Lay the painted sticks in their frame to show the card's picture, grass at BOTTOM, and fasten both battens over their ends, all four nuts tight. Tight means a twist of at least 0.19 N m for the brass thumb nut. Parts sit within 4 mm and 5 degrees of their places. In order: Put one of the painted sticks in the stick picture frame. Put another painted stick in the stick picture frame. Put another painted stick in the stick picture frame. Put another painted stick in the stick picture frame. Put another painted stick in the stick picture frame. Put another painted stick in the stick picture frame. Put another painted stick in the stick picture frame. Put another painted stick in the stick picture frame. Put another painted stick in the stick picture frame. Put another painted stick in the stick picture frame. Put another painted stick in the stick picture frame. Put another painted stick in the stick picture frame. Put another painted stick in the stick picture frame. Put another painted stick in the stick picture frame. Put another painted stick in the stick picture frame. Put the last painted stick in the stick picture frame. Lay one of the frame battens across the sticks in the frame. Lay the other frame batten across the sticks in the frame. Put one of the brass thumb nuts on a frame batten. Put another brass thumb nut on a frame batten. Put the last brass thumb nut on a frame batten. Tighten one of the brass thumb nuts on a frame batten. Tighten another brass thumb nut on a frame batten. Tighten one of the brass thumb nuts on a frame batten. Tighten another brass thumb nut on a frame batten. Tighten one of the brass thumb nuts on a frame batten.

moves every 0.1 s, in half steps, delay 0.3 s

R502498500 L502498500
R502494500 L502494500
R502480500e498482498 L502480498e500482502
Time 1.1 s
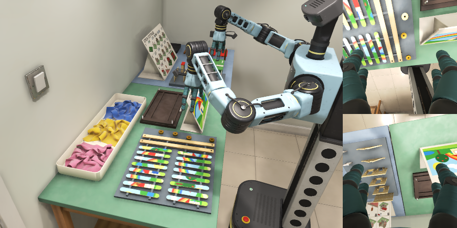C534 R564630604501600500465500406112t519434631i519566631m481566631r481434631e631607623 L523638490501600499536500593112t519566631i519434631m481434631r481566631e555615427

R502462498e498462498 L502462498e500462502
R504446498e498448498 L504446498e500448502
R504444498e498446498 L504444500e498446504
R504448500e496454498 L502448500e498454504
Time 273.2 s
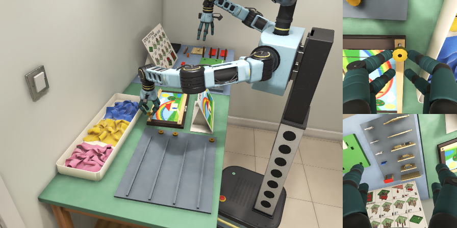C534 R550617646501600500453500412112t519434631i519566631m481566631r481434631e620594656 L474679530502600509401501515021t519518631i519481631m481485631r481515630e521604468

Lt500499500i500502499m500497501r500503501
L502498499502500501500i500501499m500496501r500504501
L501500496511500499500t500499500i500501500
L502502494517498498500m500497501
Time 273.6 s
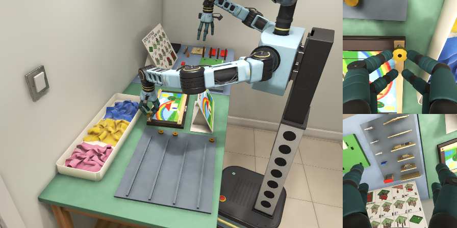C534 R551617646501600500453500412112t519434631i519566631m481566631r481434631e620594656 L474680530502600509401500515020t519518631i519482631m481490629r481511629e521604468

L502504494515498498500i500501500r500502501
L503504497509500498500
L502506499
L504506501t500500499
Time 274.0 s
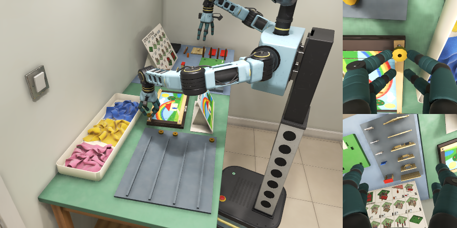C534 R551617646501600500453500412112t519434631i519566631m481566631r481434631e620594656 L474680529502599514401500514021t519518631i519481631m481486630r481515630e521605466

L504506501
L502506499
L502506499
L502506499t500498500i500504499m500502499r500498499
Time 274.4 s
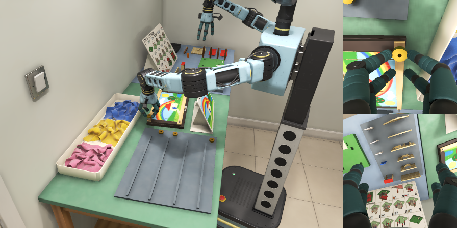C534 R550617646501600500453500412112t519434631i519566631m481566631r481434631e619594656 L474681529503598518401500514021t519518631i519481631m481485631r481516631e522605465

L502504499t500497500i500505499m500504499r500496499
L502502499i500506498
Li500505498
Li500503499m500501500r500499500
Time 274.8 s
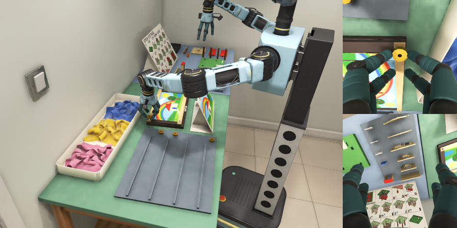C534 R551617646501600500453500412112t519434631i519566631m481566631r481434631e619594656 L474682529503598518401500514022t519519630i519481631m481485631r481516631e522606465

Lm500499500r500501500
Lt500498500i500501500m500497501r500502501
L502500499
L502502501t500499500i500501500
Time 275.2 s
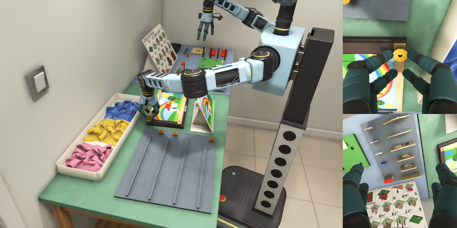C534 R550617646501600500453500412112t519434631i519566631m481566631r481434631e619594656 L474683529503598518401500514020t519518631i519482631m481489630r481512630e522606465

L504502501t500499500i500501500m500501500r500500499
Lt500501500i500499500m500501500
Lt500503500i500497500m500498500r500502500
Lt500505500i500494500m500495500r500505500
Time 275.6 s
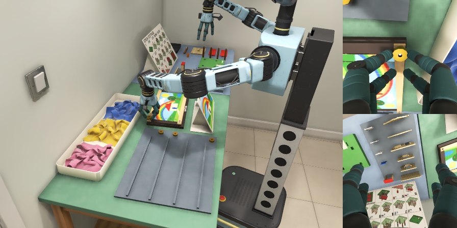C534 R550617646501600500453500412112t519434631i519566631m481566631r481434631e619594656 L474683529503598518401500514021t519518631i519482631m481486631r481514631e522606465

L502500499t500507499i500495500m500490500r500509501
Lt500504499r500509500
Lt500501499m500493500
Lt500499500r500504500
L502490501
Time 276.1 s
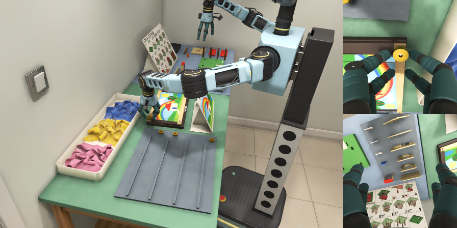C534 R550617646501600500453500412112t519434631i519566631m481566631r481434631e619594656 L474684529503598518401500514030t519523631i519477631m481483631r481517630e522606465

L502482501
L502474499
L507470496
L525476484496500501500
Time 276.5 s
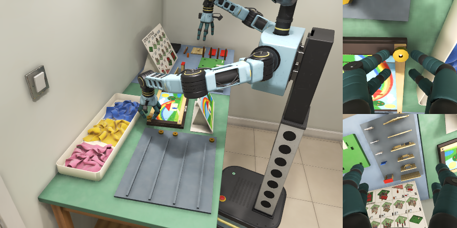C534 R550617646501600500453500412112t519434631i519566631m481566631r481434631e619594656 L474683529503598518401500514032t519524631i519476631m481476631r481524630e522606465

L545484471491502502500
L569494451489502501500
L588500435487502501500
L599504425487502501500
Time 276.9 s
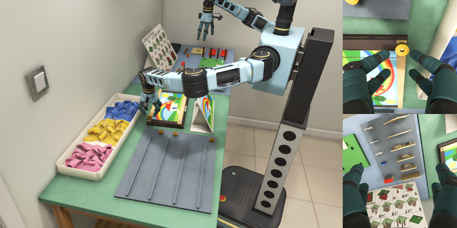C534 R550617646501600500453500412112t519434631i519566631m481566631r481434631e619594656 L475679528503598517401500514032t519524631i519476631m481476631r481524631e523604463

L601506426487504501500
L593506434487504501500
L579506447488504499500
L559504460490502499500
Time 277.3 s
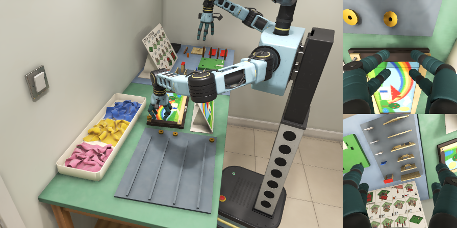C534 R551617646501600500453500412112t519434631i519566631m481566631r481434631e619594656 L489678518501599510401499515032t519524631i519476631m481476631r481524631e529603450

L543504472492502500500
L525502484494500498500
hold
L503500497
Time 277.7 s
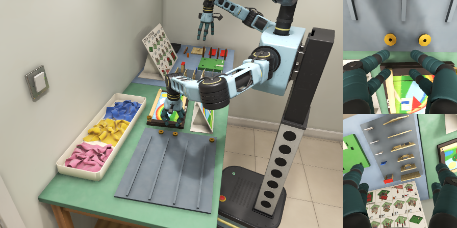C534 R551617646501600500453500412112t519434631i519566631m481566631r481434631e619594656 L504679508500600503402499517032t519524631i519476631m481476631r481524631e536602441

hold
hold
L505518497
L505536495
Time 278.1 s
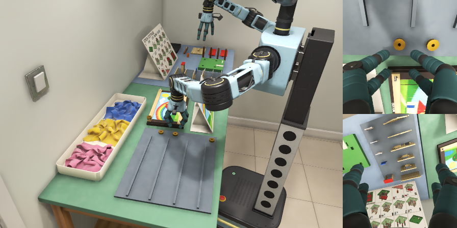C534 R550617646501600500453500412112t519434631i519566631m481566631r481434631e619594656 L507680506500600501402500517032t519524631i519476631m481476631r481524631e538602439

L505548497
L505546497e488504513
L502536499
L504524501
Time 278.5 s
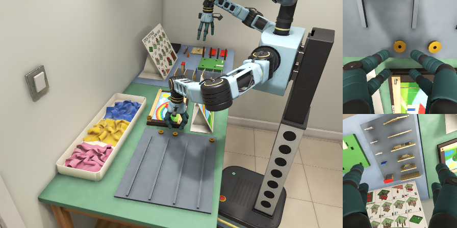C534 R551617646501600500453500412112t519434631i519566631m481566631r481434631e619594656 L507683505501600501402500517032t519524631i519476631m481476631r481524631e537603440

L504512501
hold
L502500499
hold
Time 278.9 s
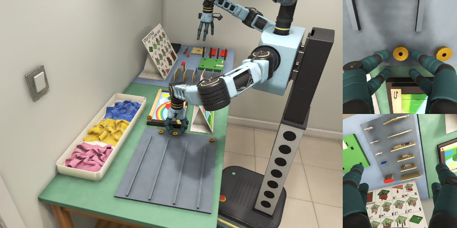C534 R550617646501600500453500412112t519434631i519566631m481566631r481434631e619593656 L507690505501600501402501518032t519524631i519476631m481476631r481524631e536603441

Lt500495500i500505500m500504500r500496500
hold
Lm500504500
Lt500496500i500503500m500504500r500496500
L502496501t500492497i500513496m500512496r500488496
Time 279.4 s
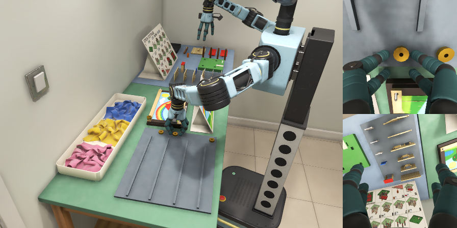C534 R551617646501600500453500412112t519434631i519566631m481566631r481434631e619593656 L508691505501600501402500518032t519524631i519476631m481476631r481524631e536604442

L502490499t500485495i500522491m500521492r500479492
L502480501t500485494i500523490m500521491r500479491
L502472501t500488496i500519493m500511496r500490496
L505460512t500495499i500509498m500496503r500505503
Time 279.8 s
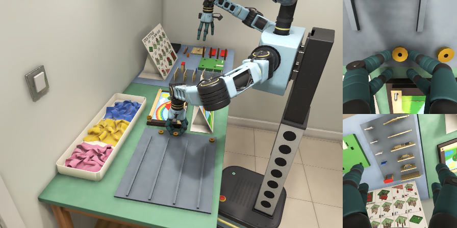C534 R551617646501600500453500412112t519434631i519566631m481566631r481434631e619593656 L508691505501600501402500518022t519519631i519481631m481482630r481518630e536604441

L507448529t500498500i500505499m500492504r500508504
L511448557t500498500i500504499m500492503r500508503
L516462587
L522478610
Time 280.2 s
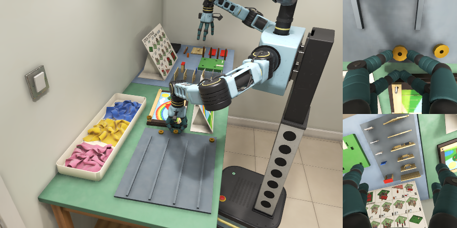C534 R550617646501600500453500412112t519434631i519566631m481566631r481434631e619593656 L508686505500600501402500517019t519517630i519482631m481493627r481507626e537603440

L523486620t500497499
L524488625500498500500m500498501r500502501e443504609
L526486625i500504499e451498613
L525486627m500499500r500501500
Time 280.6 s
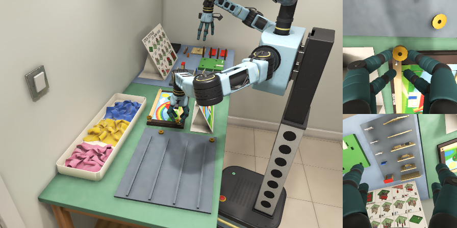C534 R551617646501600500453500412112t519434631i519566631m481566631r481434631e619593656 L510679519500600501402500517021t519519631i519482631m481486630r481514629e530603449

L526490625i500505499
L524496625
L525500623502498501500i500505498m500501500
L525504623i500506498m500502500r500499500
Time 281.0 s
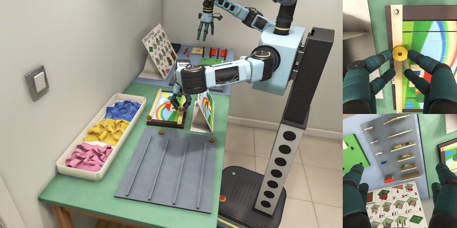C534 R551617646501600500453500412112t519434631i519566631m481566631r481434631e619594656 L514677542501600500401501516021t519519631i519481631m481485630r481516630e520603469

L525504621t500496499i500507498r500498500
L525506621i500507498m500502499
L526506619503498503500
L525504615i500506498m500500499
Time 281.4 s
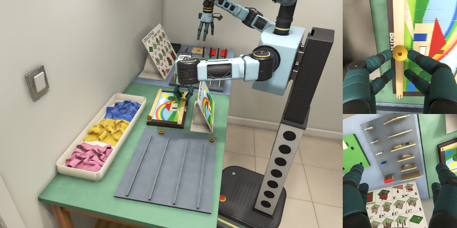C534 R551617646501600500453500412112t519434631i519566631m481566631r481434631e619594656 L518677565501600500401501516021t519519631i519482631m481485630r481515630e518605491

L520504607t500497499i500505498m500498500r500501500
L516504592i500504499m500498501
L512504572m500498501r500502501
L506504547i500505498m500500501r500501500
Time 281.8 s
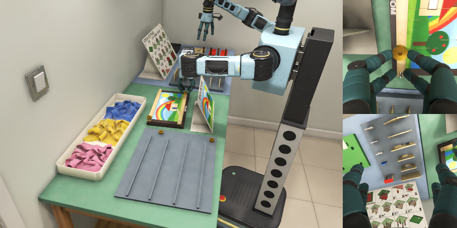C534 R551617646501600500453500412112t519434631i519566631m481566631r481434631e620594656 L522678585501600500401501515020t519518631i519482631m481487629r481514629e523608513

L502510521i500507498m500501500r500499500
L498510506
Li500506499r500499500
L499502496
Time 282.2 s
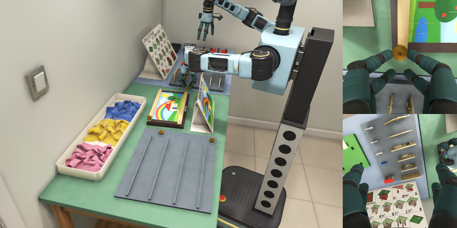C534 R551617647501600500453500412112t519434631i519566631m481566631r481434631e620594656 L525679602501600500401501515021t519518631i519481631m481485630r481515630e531609527

hold
Li500505498m500499500r500501500
Li500504498
Lt500498500r500502501
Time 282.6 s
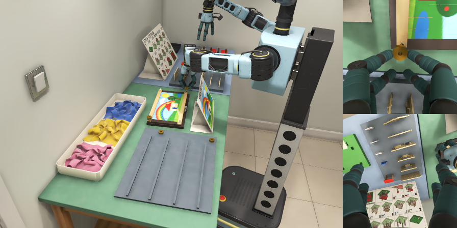C534 R551617646501600500453500412112t519434631i519566631m481566631r481434631e619594656 L525680603500600501401500515021t519519631i519482631m481486630r481514630e532610529

hold
L499498496t500497500i500506499m500501500r500499500
Lt500496499
Li500505499r500499499
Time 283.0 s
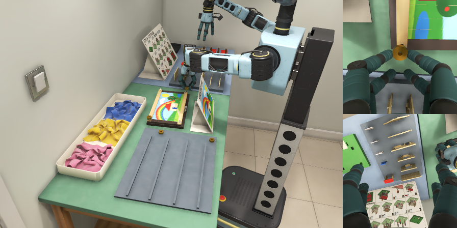C534 R551617646501600500453500412112t519434631i519566631m481566631r481434631e620594656 L525680603500600501401500515021t519519631i519482631m481485630r481515630e532610528

Lt500497499i500504499m500499500r500501500
Li500503499m500498501
Lt500498500r500502501
Li500502499m500497501r500502501
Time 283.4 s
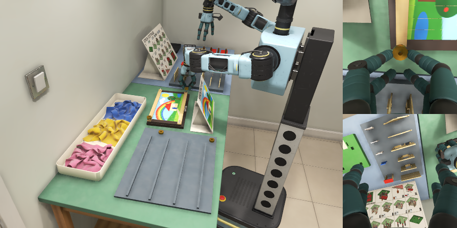C534 R551617646501600500453500412112t519434631i519566631m481566631r481434631e620594656 L524680603500600501401500515021t519519631i519482631m481486630r481514630e532610528

L499500496
L499504496500498500500t500499499r500502500
L499506496
L499508498
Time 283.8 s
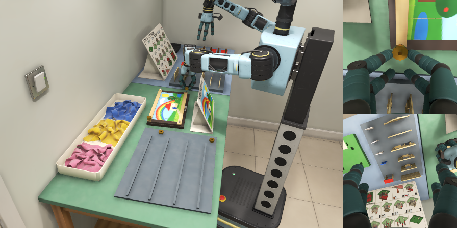C534 R551617646501600500453500412112t519434631i519566631m481566631r481434631e620594656 L524680603500600501401500515021t519519632i519481631m481484631r481516631e532610528

L501506498t500498500
L501506498t500496499i500506498m500504499r500496499
L501508496
L501508496t500496499
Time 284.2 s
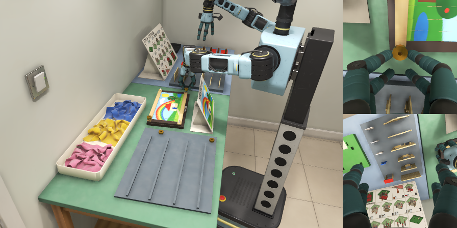C534 R551617646501600500453500412112t519434631i519566631m481566631r481434631e620594656 L524682603500600501401500514022t519519631i519481631m481483631r481518631e532611528

hold
Lt500497499i500505499m500499500r500501500
Lt500498499i500504499
Lm500498501r500502501
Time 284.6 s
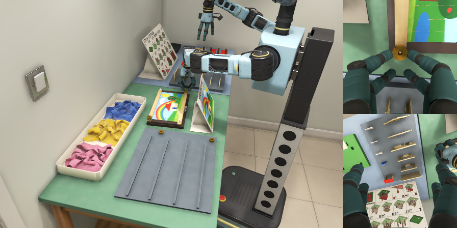C534 R551617646501600500453500412112t519434631i519566631m481566631r481434631e620594656 L524683603500600501401500514020t519518631i519482631m481486630r481514630e533612529

Lt500499500i500503500m500498501r500502501
Lt500498499i500504499m500499500
L501502498t500497500r500499500
Lt500498500i500503499r500499500
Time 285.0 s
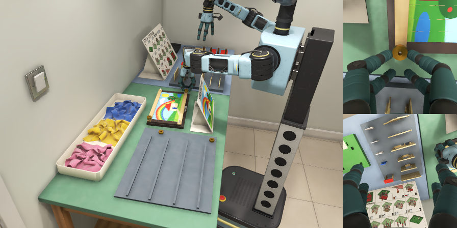C534 R551617646501600500453500412112t519434631i519566631m481566631r481434631e620594656 L524683603500600501401500514021t519518631i519482631m481485630r481516630e533612529

L501502496t500499500i500501500r500499500
L501500496t500501500i500499500m500499501r500502500
Lt500504500i500496500m500496501r500504500
Lt500506500i500494500m500494501r500506500
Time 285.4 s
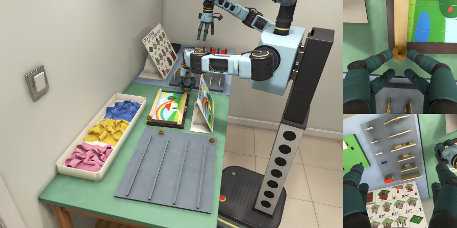C534 R551617646501600500453500412112t519434631i519566631m481566631r481434631e620594656 L524684603500600501401500514021t519519631i519482631m481484630r481516631e533612529

Lm500493500r500507500
hold
Lt500501500m500496500
hold
L501490496
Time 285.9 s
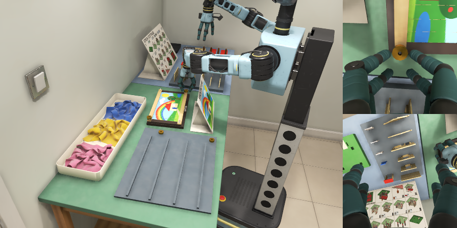C534 R551617646501600500453500412112t519434631i519566631m481566631r481434631e620594656 L524684603500600501401500514031t519524631i519477631m481480631r481520631e533612529

L503482497
L501468496
L501460496
L501454496
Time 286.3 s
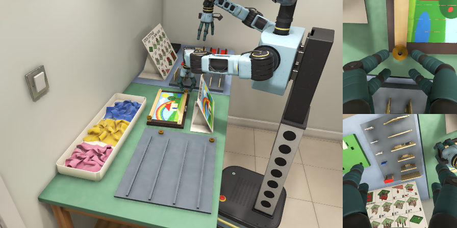C534 R551617646501600500453500412112t519434631i519566631m481566631r481434631e620594656 L524684603500600501401500514033t519525631i519475631m481476631r481524631e533612529

L501456498
L501468498
hold
hold
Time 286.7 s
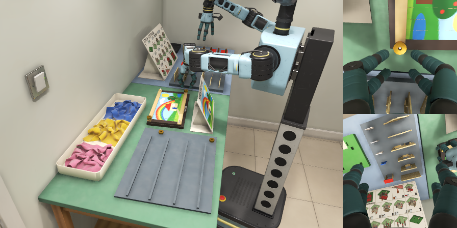C534 R551617646501600500453500412112t519434631i519566631m481566631r481434631e620594656 L524677603500600501401500514034t519525631i519475631m481476631r481524631e531609528

hold
B500501501
B502508507
B505521517
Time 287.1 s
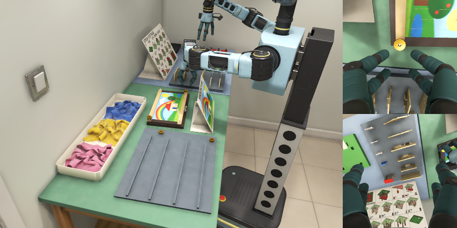C534 R551617646501600500453500412112t519434631i519566631m481566631r481434631e620594656 L524673603500600501401500514034t519525631i519475631m481476631r481524631e531607527

B508535529
B510546539
B511553545
B511556547
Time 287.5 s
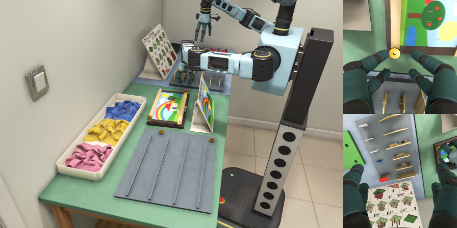C534 R544617640500600499456499410112t519434631i519566631m481566631r481434631e613594653 L518673596499600500401499511034t519525631i519475631m481476631r481524631e528607522

B511555546
B510548541
B508538532
B505525521
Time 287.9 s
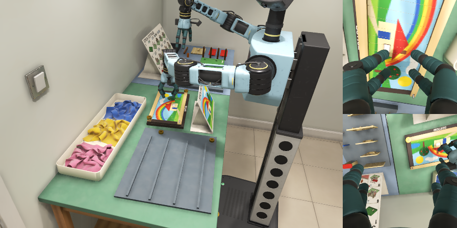C534 R517617611501600500467500405112t519434631i519566631m481566631r481434631e584593632 L497674564500600501400500498034t519525631i519475631m481476631r481524631e516607491

hold
hold
hold
hold
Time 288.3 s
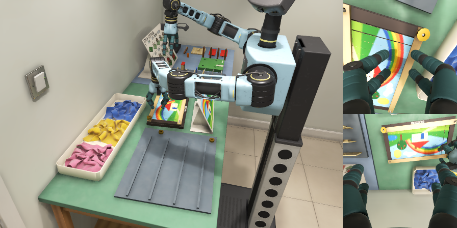C534 R498617584501600501477501403112t519434631i519566631m481566631r481434631e563594614 L483673536500600501401500488034t519525631i519475631m481476631r481524631e510607466

hold
hold
hold
hold
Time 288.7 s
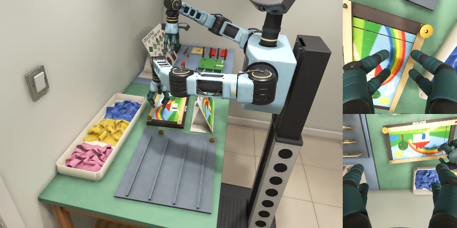C534 R499617587501600500477500403112t519434631i519566631m481566631r481434631e563594614 L484673538500600500401500489034t519525631i519475631m481476631r481524631e510607466

hold
hold
hold
hold
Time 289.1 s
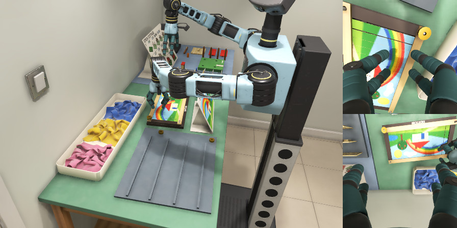C534 R499617586501600500477500403112t519434631i519566631m481566631r481434631e563594614 L484673537500600501401500488034t519525631i519475631m481476631r481524631e510607466

R500504484500494500500t500512500i500488500m500488500r500512500e495494497 L507498488
R498512471500484500500e498488496 L514498476
R497526450500470500500t500511500i500489500m500489500r500511500e492486493 L522498457500502500500
R493538432500456500500t500510499i500490499m500490499r500510499e486482488 L531496437
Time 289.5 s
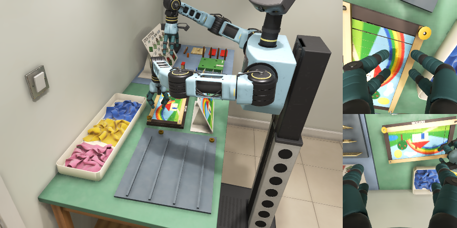C534 R499617586501600500477500403112t519434631i519566631m481566631r481434631e563594614 L484673537500600501401500488034t519525631i519475631m481476631r481524631e510607466

R491550407500446500500t500511500i500490500m500490500r500511500e473490480 L543494417500504500500
R490562388500442500500t500511500i500489500m500489500r500511500e461506471 L555496400
R487574375499438502500t500512500i500489500m500489500r500511500e446518457 L564496389499504497500
R483584368499438502500t500512500i500489500m500489500r500511500 L567498384
